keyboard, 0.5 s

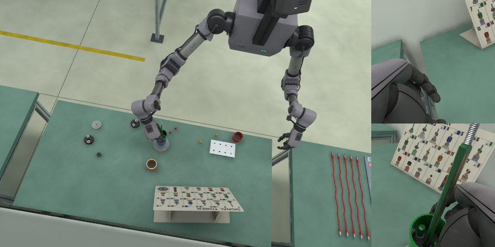R -6 1296 502, 35 93 12, 26 3 -97, 34, tips 15 12 124, 23 78 126, 5 45 63, -12 43 56, -28 40 51. L 677 1293 474, -30 95 5, 6 -4 100, 14, tips 15 -26 125, 22 -67 126, 5 -43 74, -11 -40 66, -27 -37 59. Base. Camera 1452, 9 91 41, 99 -10 0

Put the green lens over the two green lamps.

R> f4 thumb -2 -19 3 index 1 19 3
